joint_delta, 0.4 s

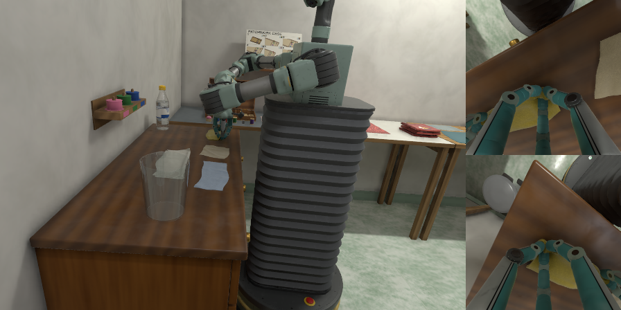R joints 87 51 -109 121 -129 87 128, 402 -243 173, 0 0 -100, -15 99 0, 4, tips 0 -6 148, 10 7 148, -9 7 148. L joints 68 -1 -86 98 -152 119 155, 381 -101 174, 0 0 -100, -16 99 0, 5, tips 0 7 148, 10 -6 147, -10 -7 148. Torso joints 401. Base. Camera 247 1182 565, 6 -94 -35, -99 -9 7

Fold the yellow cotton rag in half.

R511506502514504511500527t500482498i509504498m488505499 L509498504511505511506540t500524499i517491500m483491499 B500500500
